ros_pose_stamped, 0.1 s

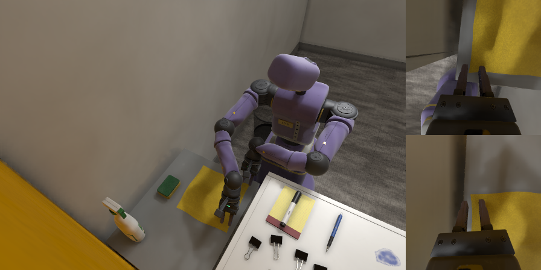R 588 -63 59, 51 10 -86, 19 -98 0, 20. L 392 -71 59, 42 2 -91, 5 -100 0, 20. Camera 894 130 970, -52 -42 -75, -54 84 -9
right_pose: {position: {x: 0.5881, y: -0.0626, z: 0.0590}, orientation: {x: -0.959, y: -0.091, z: -0.267, w: 0.025}}
right_gripper: {position: 0.0199}
left_pose: {position: {x: 0.3921, y: -0.0710, z: 0.0585}, orientation: {x: -0.976, y: -0.022, z: -0.216, w: 0.006}}
left_gripper: {position: 0.0203}

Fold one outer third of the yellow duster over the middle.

right_pose: {position: {x: 0.5879, y: -0.0624, z: 0.0490}, orientation: {x: -0.959, y: -0.091, z: -0.267, w: 0.025}}
left_pose: {position: {x: 0.3920, y: -0.0719, z: 0.0488}, orientation: {x: -0.976, y: -0.022, z: -0.216, w: 0.006}}
